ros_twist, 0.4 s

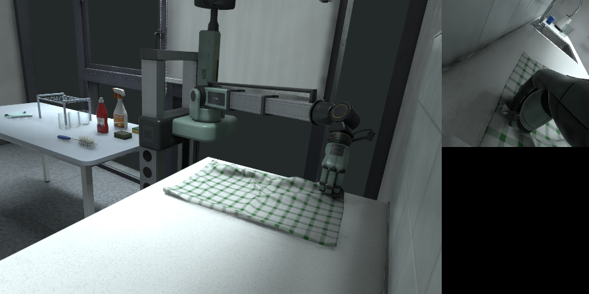R 795 -502 930, 0 -1 -100, 5 -100 1, 5, tips 16 37 124, 21 57 124, 4 58 125, -13 57 122. Camera 869 -1353 1292, -45 84 -30, 87 49 7

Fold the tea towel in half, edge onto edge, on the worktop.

twist: {linear: {x: -0.004, y: -0.024, z: 0.090}, angular: {x: 0.00, y: 0.00, z: 0.00}}
gripper: {position: 0.021}
thumb: {thumb_x: -0.002, thumb_y: -0.015, thumb_z: 0.001}
index: {index_x: 0.000, index_y: 0.012, index_z: 0.003}
middle: {middle_x: 0.000, middle_y: 0.010, middle_z: 0.000}
ring: {ring_x: 0.000, ring_y: 0.016, ring_z: 0.000}
